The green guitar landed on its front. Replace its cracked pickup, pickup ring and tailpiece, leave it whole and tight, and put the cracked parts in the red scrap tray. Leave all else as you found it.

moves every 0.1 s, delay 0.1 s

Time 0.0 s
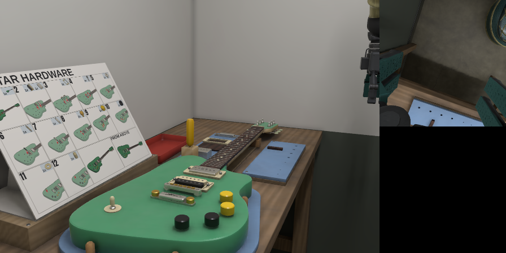C513 R642547529500600500469500405112e610395462

hold
R499500499
R497501499501499500500
R494502500501497500500
R490503500502495501500
R486505500503493501500
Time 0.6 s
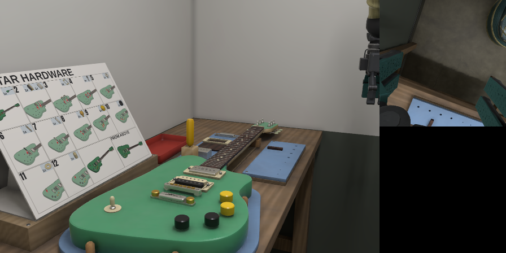C513 R641548529500600501472501404112e610395462

R482507500504492501500
R476508500506490500500e506495500
R470510499506488501500e508495501
R464511498507487501500e506496502
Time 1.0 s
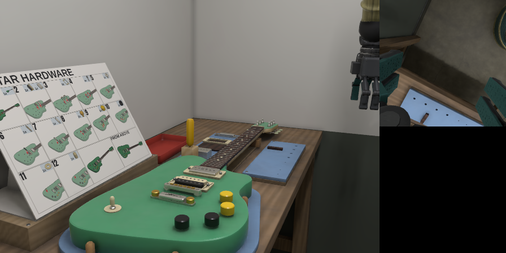C513 R631552529498600508485508401112e612393462

R459511498508486501500e505497502
R454511496508485501500
R450511494508484501500
R447508492508484500500
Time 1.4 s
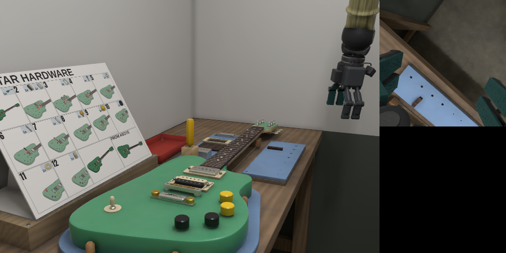C513 R613557527494598518507519402112e613393463

R445506488509484500500e506499504
R442504483509483500500e510498508
R442500480509483499500e512498509
R443496476509484498500e512499510
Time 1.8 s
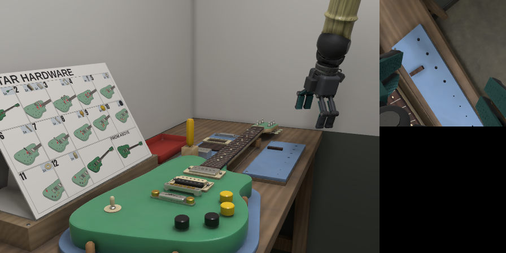C513 R588560521489595529531531410112e613393463

R443494472508485497500e512500512
R446494467506486496500e511503515
R450495464504486496500e510507518
R455498461502487496500e508511520
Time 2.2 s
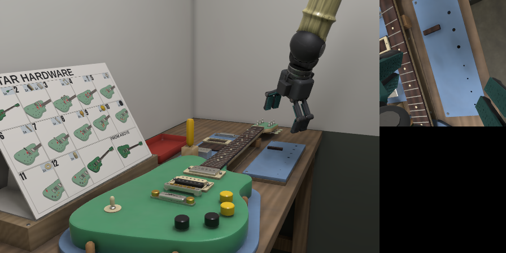C513 R565558507487592537552538423112e616395468

R461501459500489496500e506516523
R465502458498490496500e506520527
R469502459496491496500e507523529
R473500461494491495500e508525530
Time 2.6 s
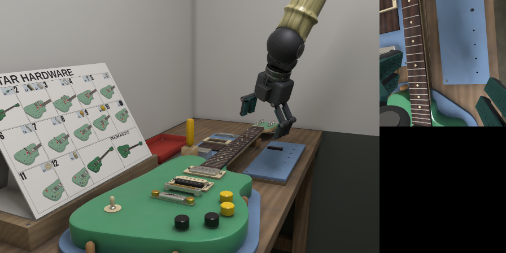C513 R548558489488593534567533433112e618403478

R478496463493491495500e510526530
R480491466493492496500e511526529
R483488469493493497500e512526527
R486486472493493497500e512525525
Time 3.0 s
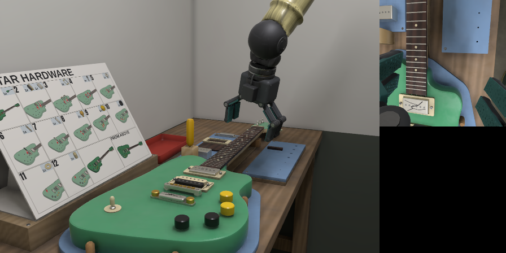C513 R539555473492597525577522440112e622414490

R488483476493493496500e513524523
R490481480493493496500e513523521
R492480484493494497500e513521519
R494479487493494498500e512518517
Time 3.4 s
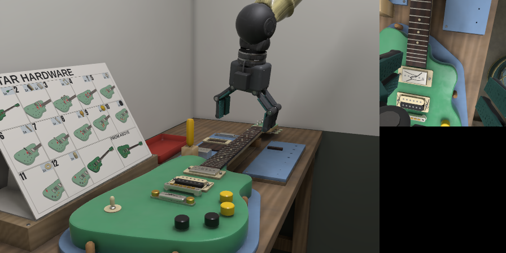C513 R534547463496599514584511447112e627423499

R496480489494494498500e512516515
R498481491495495498500e510516513
R499482493495496498500e510514511
R499485496496496499500e508511509
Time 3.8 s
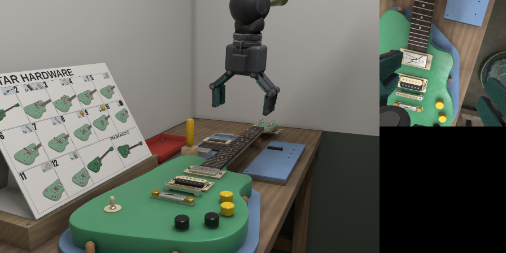C513 R533538459498600506588504453112e631430505

R500488497496497499500e507509507
R500489497497497499500e505507505
R500492498498498499500e504505504
R500496498e501503502
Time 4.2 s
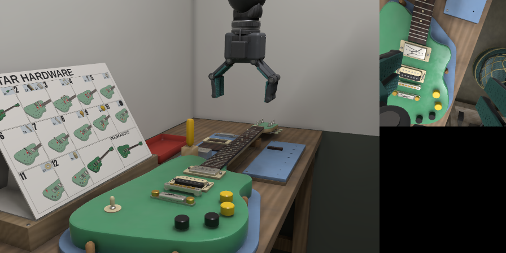C513 R533533458499600501591501458112e634433508

R500499499
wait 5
R500499499
hold
hold
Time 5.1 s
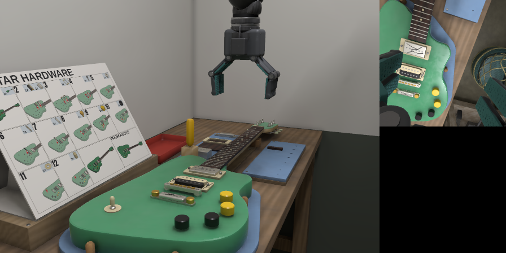C513 R533532458500600500591500458112e634433508

R500500499
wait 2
B508500500
B521500500
B534500500
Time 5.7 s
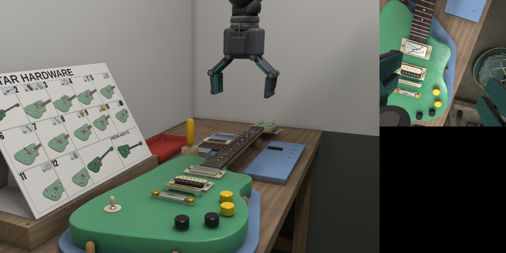C513 R530531458499600500591501458112e630433509

B541500500
B541500500
B533500500
B520500500
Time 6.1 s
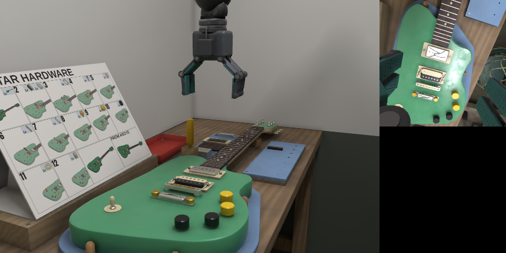C513 R512533464500600500591500458112e614433514

hold
hold
hold
hold
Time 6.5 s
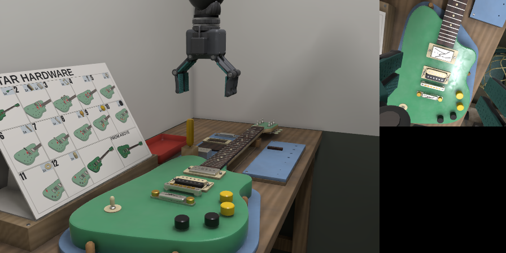C513 R512532464500600500591500458112e612433515

hold
hold
hold
hold
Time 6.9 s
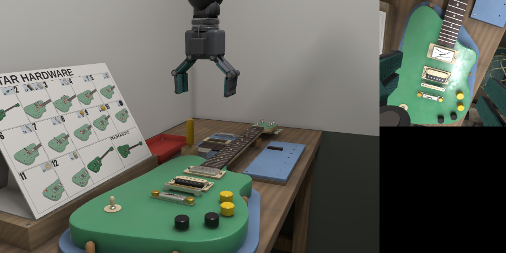C513 R511532465500600500591500458112e612433515

hold
hold
R500501500
R500506499e500506500
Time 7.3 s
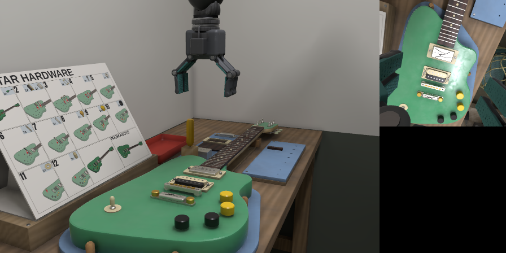C513 R511532465500600500591500458112e612433515

R500513499e500514500
R500519499e500519500
R500524500e499521500
R500525500e499522500
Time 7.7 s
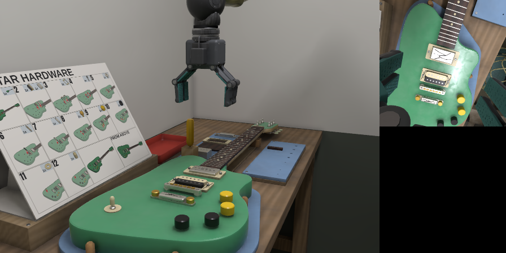C513 R511541465500600500591500458112e612441515

R500522499e500522500
R500521499e500521500
R500520499e500520500
R500520500e500520500
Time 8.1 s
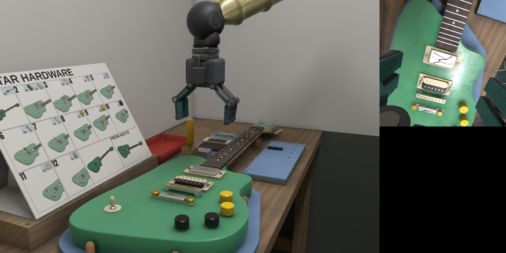C513 R511551464500600500591500458112e612450515

R500519500e501520500
R500520500e501521500
R501521499e500522500
R500521499e500521500
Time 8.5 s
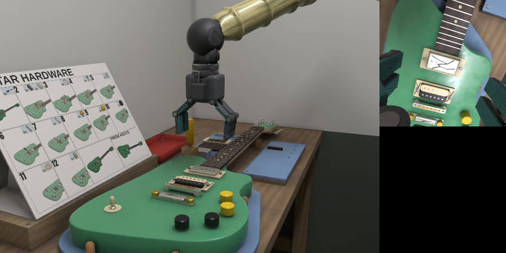C513 R511560465500600500591500458112e612459515

R500520499e500521500
R500516499e502520500
R500510500e502516500
R500504500
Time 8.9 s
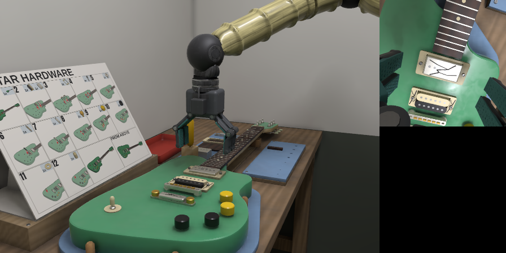C513 R511567465500600500591500458112e612468515

hold
hold
hold
hold
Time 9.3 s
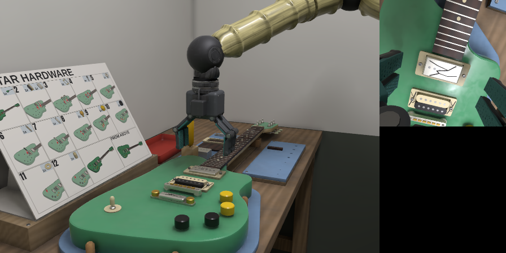C513 R511567465500600500591500458112e612468515

R500507499
R500512498500500500490
R500513498
R499509498500500500469
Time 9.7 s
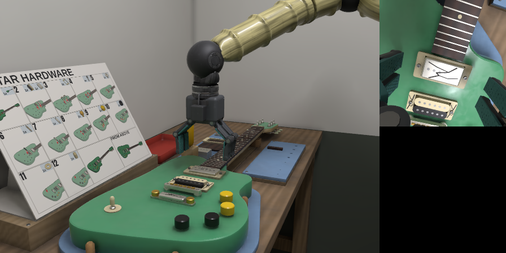C513 R511571464500600500591500458101e611469515

R499505498
R499502498
R500501498
hold
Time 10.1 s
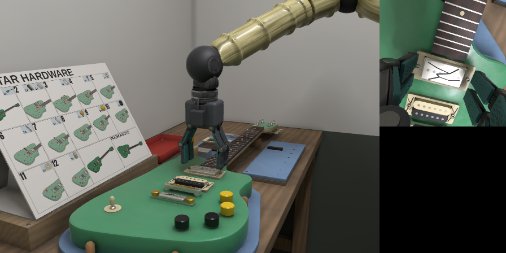C513 R511573464500600500591500458080e610469514

hold
hold
R500504500500499500500
R499509500
R500510500
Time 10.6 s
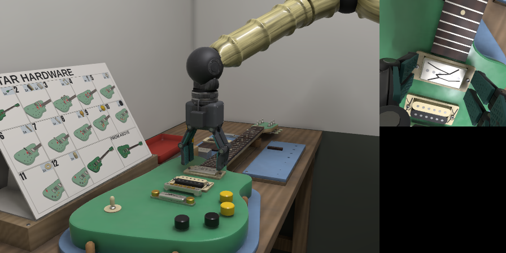C513 R511575464500600500591500458080e609470514

R501508500e499506502
R501504499
hold
hold
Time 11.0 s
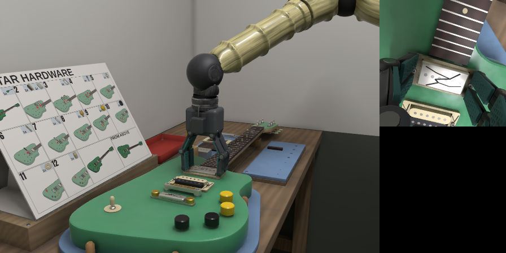C513 R511577464500600500591500459080e609472515

R500500500500500501485
R500500500
R500500500500500500500
R500500499
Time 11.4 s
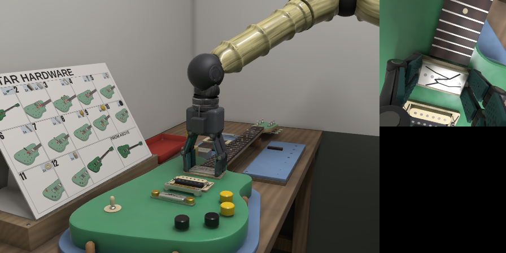C513 R511577464499600500591500459070e609472515

R500499499500500500493
R500498499500500500492
R500497499
R500497499
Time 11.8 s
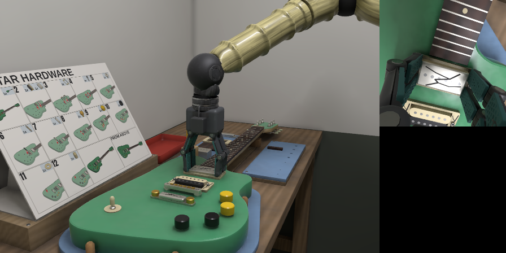C513 R511577464500600500591500459070e609471515

hold
hold
hold
R500491500
R499480501
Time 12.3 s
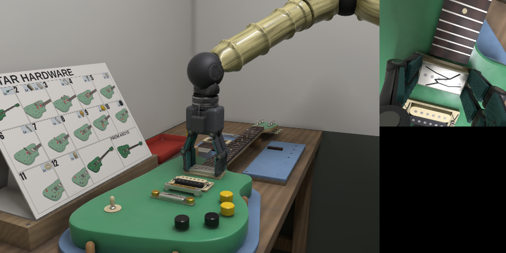C513 R511576464500600500591500459070e610471515

R498470506500503500500e509491500
R494464513501506500500e510490500
R486464525500511500500e507490499
R479467535500516500500e502491497
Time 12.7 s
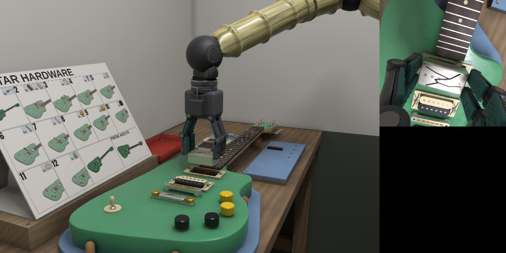C513 R509563468499600500588501453070e613466515

R477469541500520500500e499493496
R478471544501523500500e498494496
R478476548501526500500e494496496
R477483550501527500500
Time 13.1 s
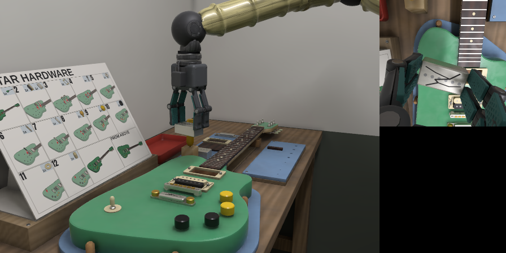C513 R499550486500600500568500427070e612464513

R474493551501528500500
R473501552501529500500
R473502554501530501500e477510493
R474500554501530501500e475513493
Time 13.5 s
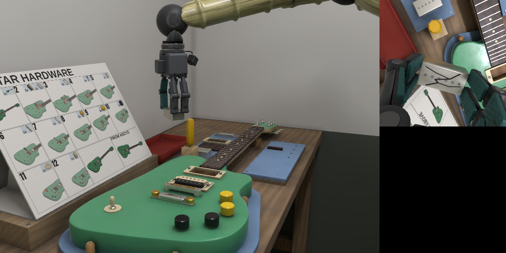C513 R487547509500600499531499405070e603466510

R475505552501528500500e470516490
R474512549502527500500e466521488
R475524545502526500500
R477533542502524501500
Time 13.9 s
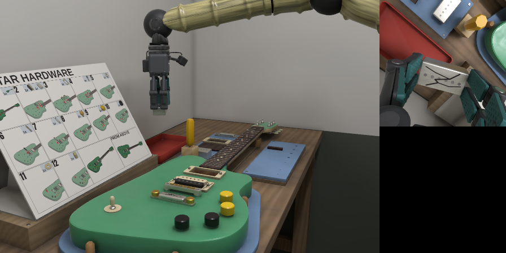C513 R475550532501600499489499401070e589476504

R481539536501520501500
R484540529501516501500
R489538517502511500500
R495534506502506500500
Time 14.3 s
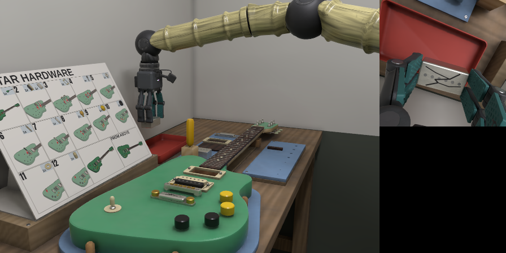C513 R467567546500600499461499408070e575492499

R499525500
R500515498
R500507498
hold
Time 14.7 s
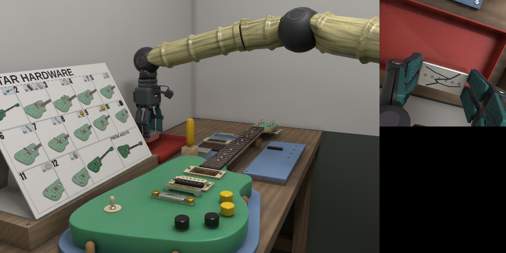C513 R466577547500600500458500409070e574496499

hold
hold
hold
hold
R500504500500501500500
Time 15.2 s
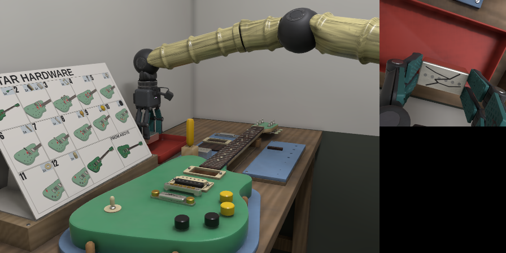C513 R466577547500600500459500409070e574496499

R500511500
R501516500e501511503
R501517499500501500500
R501514499
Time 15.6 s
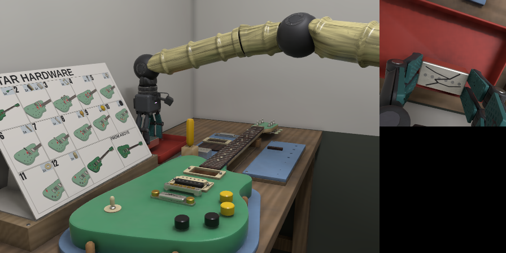C513 R466584547500600500457500410070e574500499

R500508499
R500504500
R500501500500500500514
R500500500500500500510
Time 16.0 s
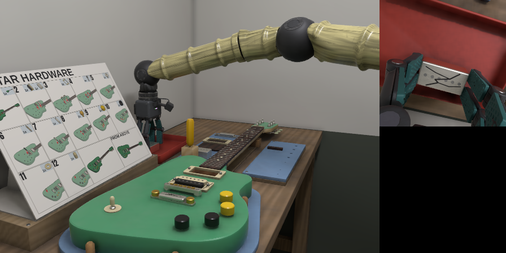C513 R466586547500600500457500410072e573502499

hold
hold
hold
hold
R501490499
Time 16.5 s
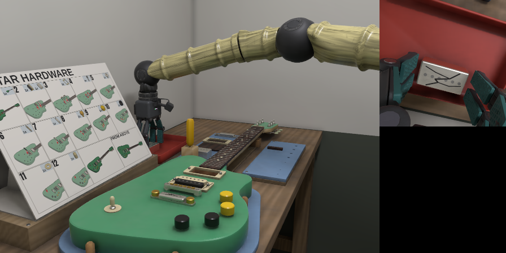C513 R466586547500600500457500410080e573502499

R501480499
R502470499500499500500
R504466499500496500500
R511468498500489500500
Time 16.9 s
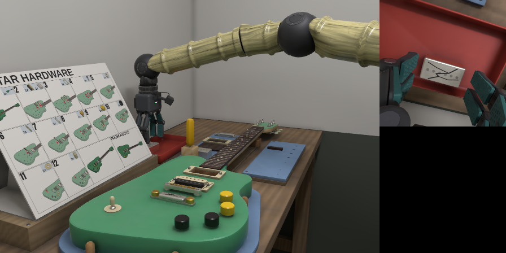C513 R467577547500600500458500409080e576495500

R521476497500480500505
R532486494500468500500e541477525
R540494492500458500500e550481529
R543498491500454499500e551488528
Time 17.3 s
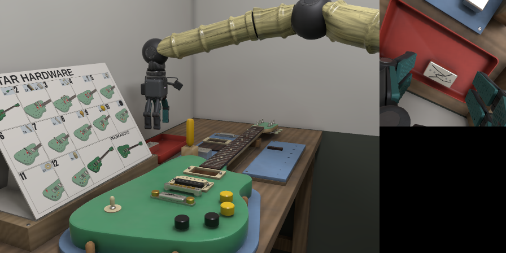C513 R478569546499600501495501400085e592484510

R541498491499454499500
R541499490499453499500
R543500489499454499500
R542503489499459499503e546502518
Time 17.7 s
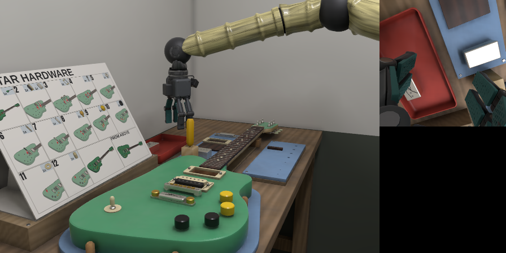C513 R496568542499600501561501421085e613481520

R537508491499466500500e540508516
R523516495500477500497e524509510
R510522499500487499500e506511505
R502520500499494499500
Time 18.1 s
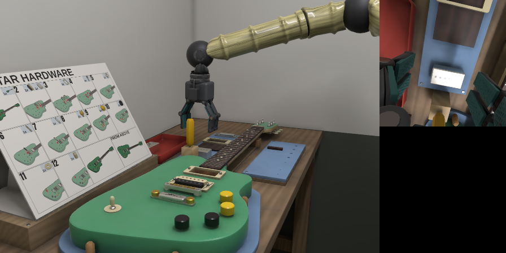C513 R509573540499600501589502455083e625484525

R501513500
R501505500500500500500
hold
hold
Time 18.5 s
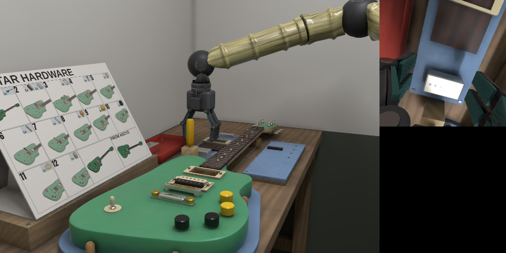C513 R510578541499600500591501458084e624486525

hold
hold
R504507497
R507515494
